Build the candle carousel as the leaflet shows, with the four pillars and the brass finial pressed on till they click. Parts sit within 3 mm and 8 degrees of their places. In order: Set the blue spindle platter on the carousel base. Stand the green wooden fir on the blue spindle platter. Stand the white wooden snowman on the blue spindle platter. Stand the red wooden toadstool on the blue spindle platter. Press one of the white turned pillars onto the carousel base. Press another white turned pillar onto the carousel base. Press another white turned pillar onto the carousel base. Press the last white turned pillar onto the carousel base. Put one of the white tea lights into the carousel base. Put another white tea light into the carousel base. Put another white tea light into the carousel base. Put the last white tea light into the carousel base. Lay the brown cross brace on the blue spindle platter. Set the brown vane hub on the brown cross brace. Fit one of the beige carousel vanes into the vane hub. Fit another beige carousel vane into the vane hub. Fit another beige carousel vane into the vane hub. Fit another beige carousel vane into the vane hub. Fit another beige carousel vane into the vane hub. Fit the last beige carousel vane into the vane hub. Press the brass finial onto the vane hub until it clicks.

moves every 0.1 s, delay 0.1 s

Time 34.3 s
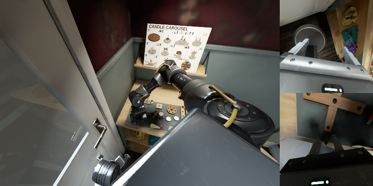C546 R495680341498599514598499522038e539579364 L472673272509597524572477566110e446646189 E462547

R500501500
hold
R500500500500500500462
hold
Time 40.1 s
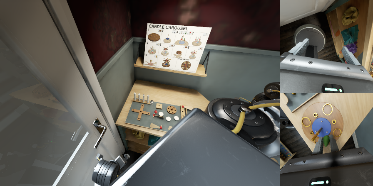C546 R651653332487599506546501589022e641551280 L471673272509597524572477566110e446646189 E462547

R500528500
R499527500e498521504
R500520500
R500512500
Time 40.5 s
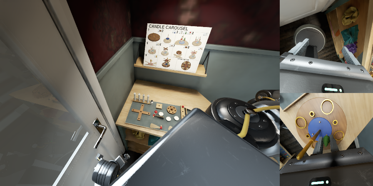C546 R651665332487599506546501589022e641559282 L471673272509597524572477566110e446646189 E462547

R500505499
hold
hold
hold
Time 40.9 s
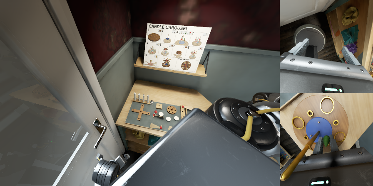C546 R651667332488599506546500589022e641560283 L471673272509597524572477566110e446646189 E462547

R499500500
R498501500
R498503500
R499504500
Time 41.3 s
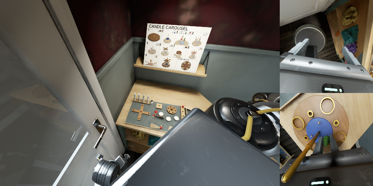C546 R651668332488599506546501589022e641560283 L471673272509597524572477566110e446646189 E462547

R500504500
R500504500
R500505500
R500505499
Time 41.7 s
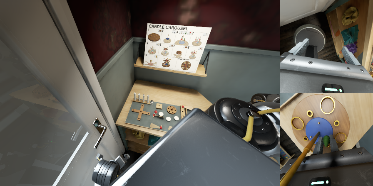C546 R651670332487599506546500589022e641561283 L471673272509597524572477566110e446646189 E462547

R500505499
R499504499
hold
hold
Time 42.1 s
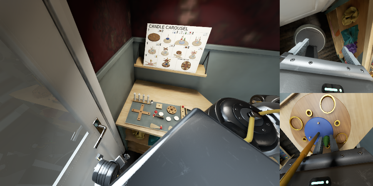C546 R651672332488599506546500589022e640562284 L471673272509597524572477566110e446646189 E462547

hold
hold
R500500500500500500514
R500500500500500500508
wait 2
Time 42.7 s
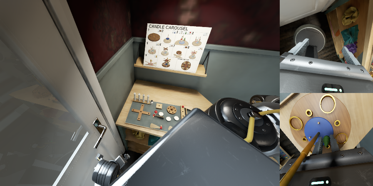C546 R651672332488599506546500589030e641562284 L471673272509597524572477566110e446646189 E462547

R499498500
R499489500
R499476499
R500460500e502473489
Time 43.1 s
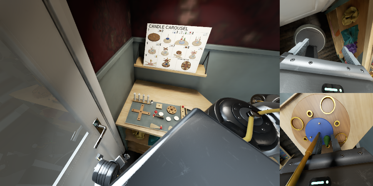C546 R651669332488599506546500589030e641561283 L471673272509597524572477566110e446646188 E462547

R500448501e503467488
R501442501e502464486
R501442500e500464486
R500441500e498464488
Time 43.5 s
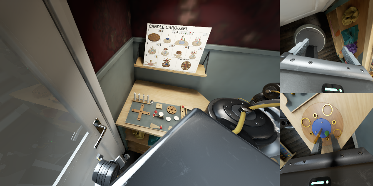C546 R651648332488599506546500589030e642549279 L471673272509597524572477566110e446646189 E462547

R496443501e496464491
R485451506e496471494
R473463511500499501500e497481499
R461484518500498501500e499494508
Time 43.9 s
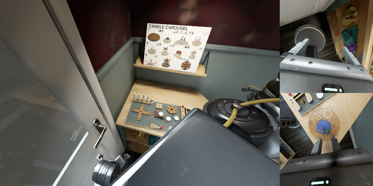C546 R646625334488599506546500589030e640533275 L471673272509597524572477566110e446646189 E462547

R454504522500498500508e501507515
R449514525500498500500e501514523
R448516524500498500500e500516528
R448515524500498501500e499515531
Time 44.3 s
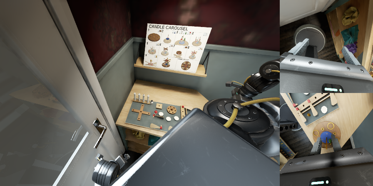C546 R626629343488599506543500590038e640537283 L471673272509597524572477566110e446646188 E462547

R448514523500498501500e497514535
R448514523500498500500e495514538
R448515523500498500500
R447515524500498500500
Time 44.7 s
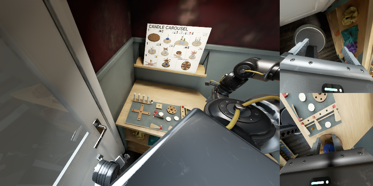C546 R605635353488599505541500591038e638543298 L471673272509597524572477566110e446646189 E462547

R447514524500498501500
R446514524500498501500
R447515522500498500500
R447515522500497500500
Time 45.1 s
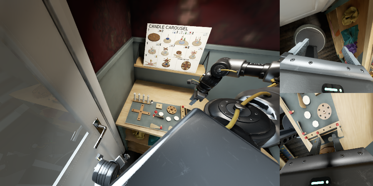C546 R583641362487599505538501592038e630547319 L471673272509597524572477566110e446646189 E462547

R449514523
R448515524501498500500
R448516524501498500500
R448515523500498500500
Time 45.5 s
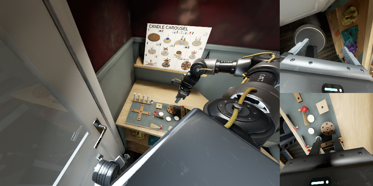C546 R562647372487599505535500594038e617554337 L471673272509597524572477566110e446646189 E462547

R449514522500498500500e459514538
R449515522501498500500e457512535
R449515522501498500500e454510533
R449515522500498500500e453513529
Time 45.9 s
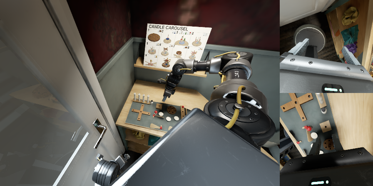C546 R541654381487599504533500595038e599559352 L471673272509597524572477566110e446646189 E462547

R452515521500498500500e453514525
R464518515500498500500e463513517
R477519510
R490516504
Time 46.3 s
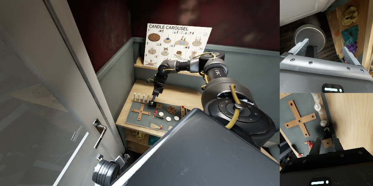C546 R526661387487599503530501595038e583564360 L472673272509597524572477566110e446646188 E462547

R497510501
R501505500
hold
hold
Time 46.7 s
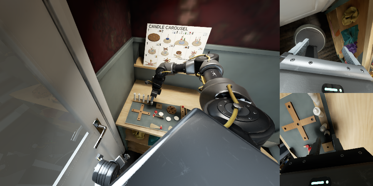C546 R525664388487599504530501595038e581566360 L471673272509597524572477566110e446646189 E462547

hold
R500508501
R500518501
R500525501
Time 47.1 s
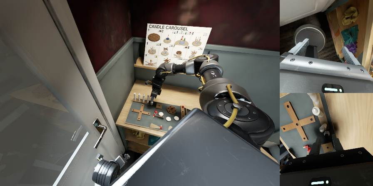C546 R525667388487599504530501595038e580568361 L471673272509597524572477566110e446646189 E462547

R500527502
R500526501
R500523500
R500516499
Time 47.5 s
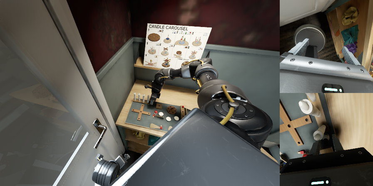C546 R525677389487599503530501595038e578572360 L472673272509597524572477566110e446646188 E462547

R499510500
hold
R500501500
hold
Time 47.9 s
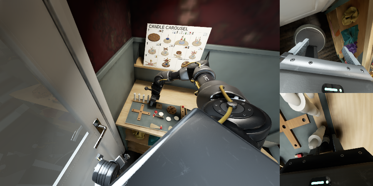C546 R525681389487599504530501595038e576575360 L471673272509597524572477566110e446646188 E462547

R500499500501500500462
hold
R500500500
hold
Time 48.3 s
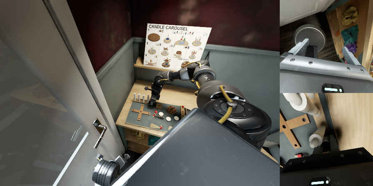C546 R525680389487599504530500595022e576575360 L471673272509597524572477566110e446646189 E462547

R500497500
R500491500
R499484501
R499479501
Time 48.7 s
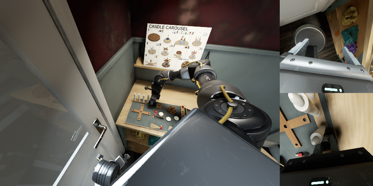C546 R525677389487599505530500595021e577573360 L471673272509597524572477566110e446646188 E462547

R500480500
R500485500
R500492499
hold
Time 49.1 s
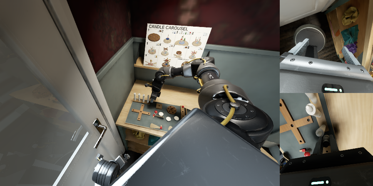C546 R525671389487599504530500595021e579570360 L471673272509597524572477566110e446646189 E462547

hold
hold
R509498495499507500500
R520497490497515499500
R532497484496524499500
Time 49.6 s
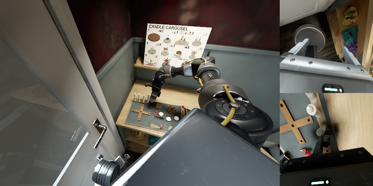C546 R527670388488599504536501593021e583569359 L472673272509597524572477566110e446646188 E462547

R538497480496529499500
R542496478496532498500
R542495479496532498500
R543497479496532498500
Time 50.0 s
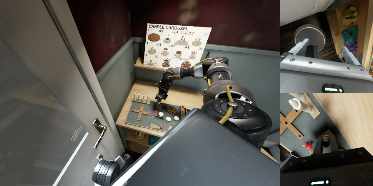C546 R540669381490599503566504575021e593567355 L471673272509597524572477566110e446646189 E462547

R545498479497532498500
R545497479497532498500
R545496479498532498500
R544496479498532498500
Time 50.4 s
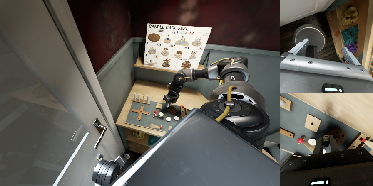C546 R561668372495600502595504532021e609562344 L471673272509597524572477566110e446646188 E462547

R544495480498533497500
R544496480498533497500
R544496480499533497500
R542497479499532498500
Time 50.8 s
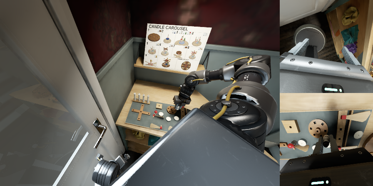C546 R579666363500600501599501486021e618555336 L472673272509597524572477566110e446646189 E462547

R542497478499532498500
R542497478500532497500e518486477
R542497479501532497500e517487476 Le500500500
R542497480501532497500
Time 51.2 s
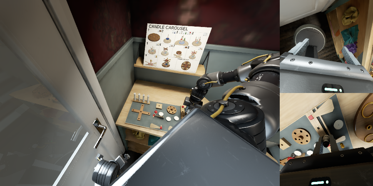C546 R594665356503600500586498449021e624550329 L471673272509597524572477566110e446646189 E462547

R544496480501532497500
R545496478501533497500
R543495479502532497500
R542496479502532496500
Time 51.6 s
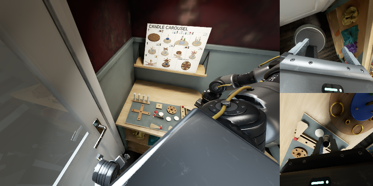C546 R614663347507600500549496413021e630542317 L471673272509597524572477566110e446646188 E462547

R542497479502532496500e509490479
R543497479503532496500e510492476
R541498480503530497500
R530505485503523498500
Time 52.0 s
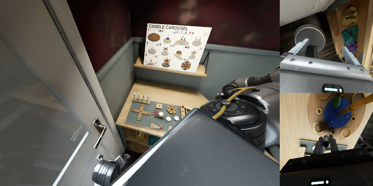C546 R629662339512599499511497401021e633539311 L472673272509597524572477566110e446646188 E462547

R518513491502514498500
R507514497
R502510500
R500505501500500500500
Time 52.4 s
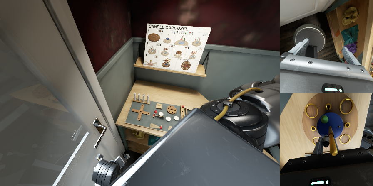C546 R638666335514599499487501401021e634541310 L471673272509597524572477566110e446646189 E462547

hold
hold
hold
hold
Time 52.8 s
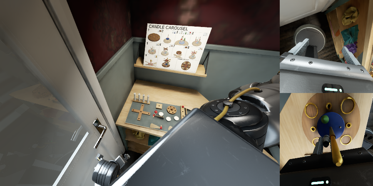C546 R638668335514599499487501401021e634542311 L471673272509597524572477566110e446646189 E462547

R501501499
R502501499
R502502499
R500502500
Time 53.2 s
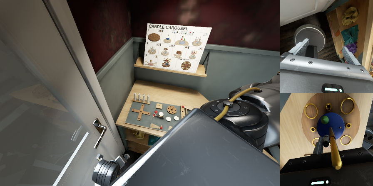C546 R639668335514599499487500401021e634542310 L471673272509597524572477566110e446646188 E462547

R499504500
R500504500
R500504500
R500504499
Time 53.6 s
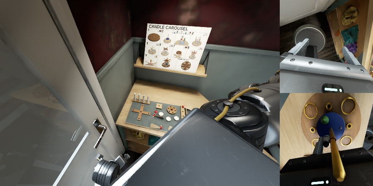C546 R639669335514599499487500401021e633543311 L471673272509597524572477566110e446646189 E462547

R499504499
R500504500
hold
R500501500
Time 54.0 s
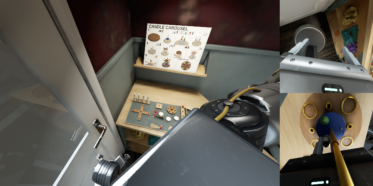C546 R639671335514599499487500401021e633544313 L471673272509597524572477566110e446646189 E462547

hold
hold
hold
R500500500500500500514
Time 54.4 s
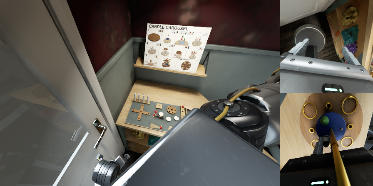C546 R639671335514599499487501401021e633544313 L471673272509597524572477566110e446646189 E462547

R500500500500500500508
hold
hold
R499494500
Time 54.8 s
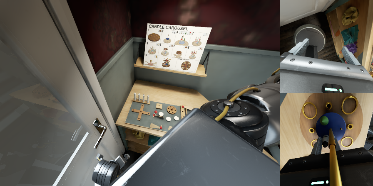C546 R639671335514599499487500401029e633544313 L471673272509597524572477566110e446646189 E462547

R499484500
R497470500500501500500
R493458501500502500500e507476474
R480461505500505500500
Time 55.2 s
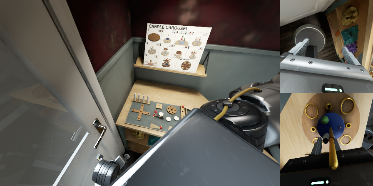C546 R638663335514599499487501401029e635537306 L471673272509597524572477566110e446646188 E462547

R462477510500509501500
R449494513499512501509
R443502515499513501500
R443503515500513500500
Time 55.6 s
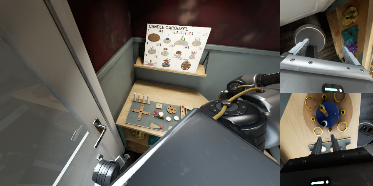C545 R625655339513599498476501403029e634536308 L471673273509597524572477566110e446646189 E462547

R443502515500513500500
R444502514500513500500
R444503514500513501500
R444504514500513501500
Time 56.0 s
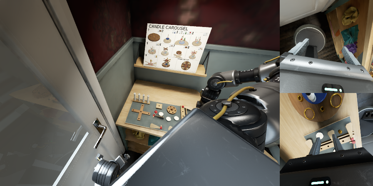C546 R602656344512599495459501409038e629544321 L471673272509597524572477566110e446646189 E462547

R445504514500513500500
R443504514499513500500
R443503513499513500500
R443503513500513500500
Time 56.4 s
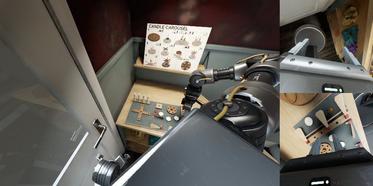C546 R577657350510599492441500419038e615557339 L471673272509597524572477566110e446646188 E462547

R444504513500513500500e458519535
R445505514500513500500e457517532
R445504514500513500500e454515530
R444504513499513500500e451514528
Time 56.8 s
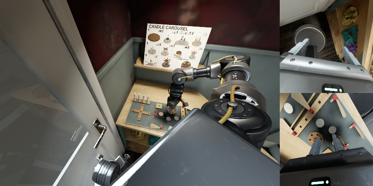C546 R554659356509599491427500432038e598564352 L471673272509597524572477566110e446646189 E462547

R444502514500512500500e449505527
R453506512500510499500e454500522
R468512509500507500500
R484515505500504500500
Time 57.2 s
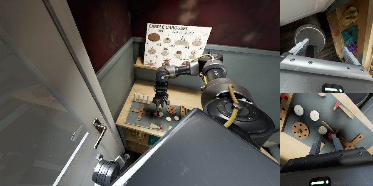C546 R535661361508599489418500443038e583565360 L472673272509597524572477566110e446646188 E462547

R495513501
R500507500
R501503500
hold
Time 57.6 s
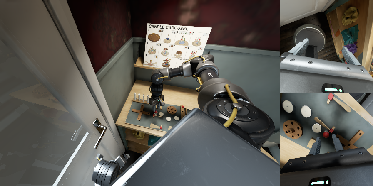C546 R531666362508599488416500446038e577568361 L471673272509597524572477566110e445646188 E462547

hold
hold
R501509499
R502518498
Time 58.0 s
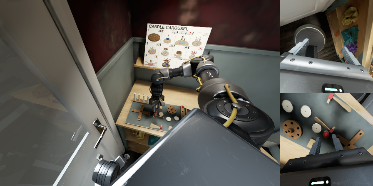C546 R531666362508599489416500446038e577569361 L472673272509597524572477566110e446646189 E462547

R502524498
R501522500
R501517499
R500510499
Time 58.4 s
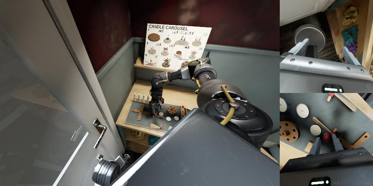C546 R531675361508599488416500446038e576573361 L472673272509597524572477566110e446646188 E462547

R500505500
hold
R500500500
R500499499500500500462
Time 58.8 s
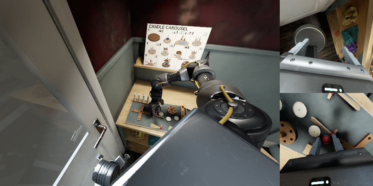C546 R531677361508599488416500446038e575574361 L471673272509597524572477566110e446646189 E462547

hold
R500500500
hold
R500499500
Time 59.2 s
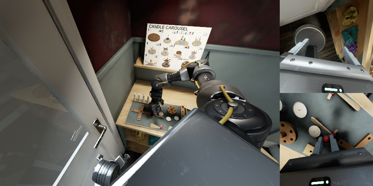C546 R532677361508599488416500446023e575574361 L471673272509597524572477566110e446646189 E462547

R499494500
R499487500
R499480500
R500477500
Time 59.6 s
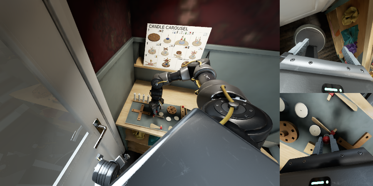C546 R531674361508599489416500446023e576573361 L471673272509597524572477566110e446646188 E462547

R500481500
R500488500
R500495500
hold
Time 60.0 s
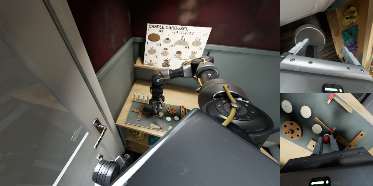C546 R531667361508599489416500446023e578569361 L471673272509597524572477566110e446646189 E462547

hold
hold
R510499495500496500500
R522498491500491501500
